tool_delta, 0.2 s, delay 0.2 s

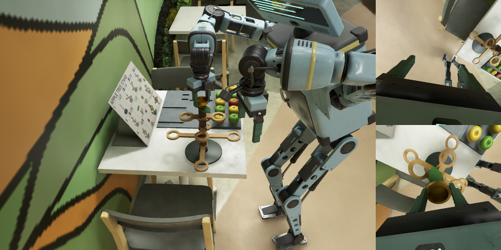R 20 725 1088, 0 100 0, 82 0 57, 53. L 150 572 717, 0 100 0, -20 0 98, 110. Base. Camera 1749, -3 61 79, 100 5 0

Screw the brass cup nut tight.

R500501500499500501490 L500500500 B500500500
